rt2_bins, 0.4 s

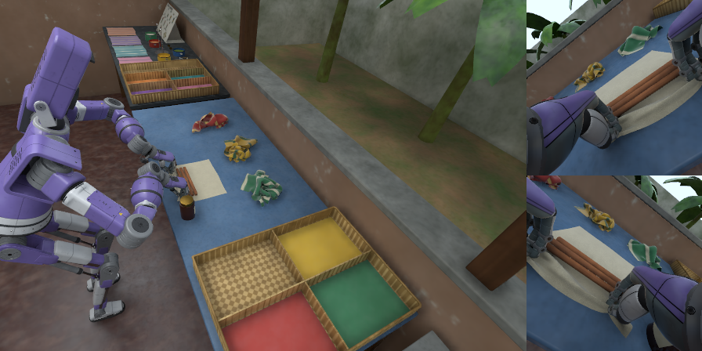R 481 -96 14, 4 0 -100, 100 -1 4, 0, tips 16 46 122, 24 54 125, 4 53 124, -12 49 122. L 481 85 13, 7 0 -100, -100 1 -7, 0, tips 15 -50 120, 22 -54 125, 4 -52 123, -13 -51 122. Base. Camera 285 -1080 1025, 41 63 -66, 88 -46 11

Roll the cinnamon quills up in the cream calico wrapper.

0 129 128 130 128 128 128 255 128 128 128 128 128 128 128 128 128 128 128 128 129 128 129 128 128 128 255 129 127 127 128 129 128 128 129 127 128 128 128 128 128 128
